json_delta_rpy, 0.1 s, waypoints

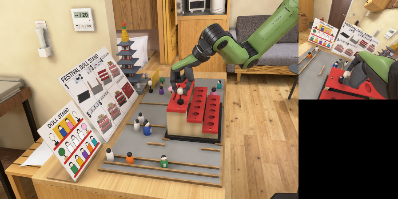R 509 -410 190, 12 1 -99, 38 -92 3, 8, tips 15 30 124, 16 63 126, 6 43 68, -10 41 61. Base. Camera 1134 196 592, -55 -70 -45, -76 64 -7

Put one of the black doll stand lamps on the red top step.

{"arm": {"position": {"x": 0.2, "y": 0.0, "z": 0.5}, "rotation": {"roll": 0.2, "pitch": -0.1, "yaw": -0.4}, "grip": 0.00, "thumb": {"thumb_x": -0.2, "thumb_y": 5.4, "thumb_z": -0.3}, "index": {"index_x": -0.2, "index_y": -5.5, "index_z": -1.1}, "middle": {"middle_x": -0.1, "middle_y": -0.1, "middle_z": -0.2}, "ring": {"ring_x": 0.0, "ring_y": 0.0, "ring_z": -0.1}}, "base": {"forward": -0.1, "left": 0.0, "turn_left": 0.0}}
